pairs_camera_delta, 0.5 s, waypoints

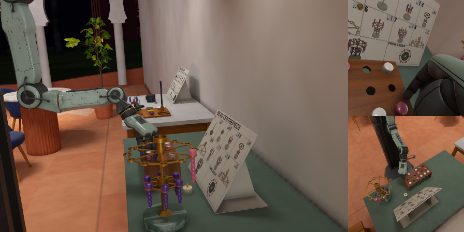R -99 151 1335, 7 97 22, 82 7 -57, 21, tips 19 28 148, 20 85 150, 8 52 89, -13 48 80. Camera 594, -5 -97 -23

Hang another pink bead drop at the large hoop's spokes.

position x=+0 y=+4 z=+0 grip=-3 thumb thumb_x=+0 thumb_y=+2 thumb_z=+0 index index_x=+0 index_y=-4 index_z=-1 middle middle_x=-1 middle_y=+1 middle_z=+1 ring ring_x=+0 ring_y=+0 ring_z=+0
